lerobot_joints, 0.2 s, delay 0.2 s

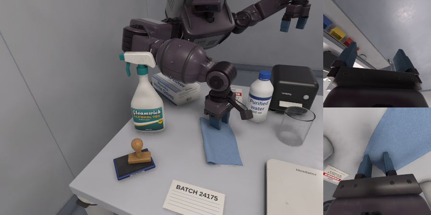R joints 136 76 -94 82 -75 77 14, 846 -293 16, -3 9 -100, 33 -94 -10, 32. L joints 82 119 -11 133 -58 92 -126, 552 316 194, 0 0 -100, 0 100 0, 94. Torso joints 21. Camera 1266 -631 422, -80 26 -55, 35 93 -7
{"right_j1.pos": 135.7, "right_j2.pos": 75.9, "right_j3.pos": -94.0, "right_j4.pos": 82.2, "right_j5.pos": -74.6, "right_j6.pos": 76.9, "right_j7.pos": 14.4, "right_grip.pos": 34, "left_j1.pos": 82.2, "left_j2.pos": 119.1, "left_j3.pos": -10.6, "left_j4.pos": 132.7, "left_j5.pos": -58.0, "left_j6.pos": 92.2, "left_j7.pos": -126.0, "left_grip.pos": 100, "t1.pos": 21.3}

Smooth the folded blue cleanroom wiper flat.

{"right_j1.pos": 135.5, "right_j2.pos": 75.9, "right_j3.pos": -93.7, "right_j4.pos": 83.2, "right_j5.pos": -74.5, "right_j6.pos": 76.3, "right_j7.pos": 15.3, "right_grip.pos": 42, "left_j1.pos": 82.2, "left_j2.pos": 119.0, "left_j3.pos": -10.4, "left_j4.pos": 132.6, "left_j5.pos": -58.0, "left_j6.pos": 92.3, "left_j7.pos": -126.0, "left_grip.pos": 100, "t1.pos": 20.9}
